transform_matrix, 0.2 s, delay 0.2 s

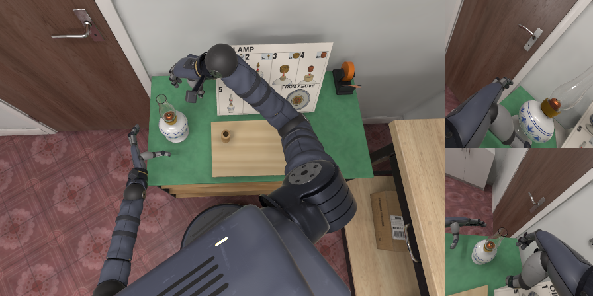R 509 -218 1061, 1 0 -100, 93 36 1, 66, tips 15 6 125, 24 87 126, 7 87 125, -10 40 66, -22 39 59. L 538 -49 832, 21 -94 -26, -98 -21 0, 96, tips 15 36 107, 21 -130 107, 4 -130 108, -13 -131 105, -31 -125 83. Base. Camera 132 -56 1753, 23 -18 -96, -61 -79 0
right matrix: -0.361 0.933 0.006 0.509 0.933 0.361 0.005 -0.218 0.002 0.008 -1.000 1.061; gripper: 0.066; thumb: 0.015 0.006 0.125; index: 0.024 0.087 0.126; middle: 0.007 0.087 0.125; ring: -0.010 0.040 0.066; little: -0.022 0.039 0.059
left matrix: 0.057 -0.977 0.207 0.538 -0.255 -0.215 -0.943 -0.049 0.965 0.001 -0.262 0.832; gripper: 0.096; thumb: 0.015 0.036 0.107; index: 0.021 -0.130 0.107; middle: 0.004 -0.130 0.108; ring: -0.013 -0.131 0.105; little: -0.031 -0.125 0.083
base: 0.000 0.000 0.000

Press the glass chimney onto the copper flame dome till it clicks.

right matrix: -0.361 0.933 0.002 0.506 0.933 0.361 -0.002 -0.225 -0.002 0.001 -1.000 1.061; index: 0.024 0.088 0.126; little: -0.021 0.039 0.059
left matrix: 0.057 -0.977 0.206 0.538 -0.254 -0.214 -0.943 -0.050 0.965 0.001 -0.260 0.831; thumb: 0.015 0.036 0.106; index: 0.022 -0.130 0.107; ring: -0.012 -0.131 0.105
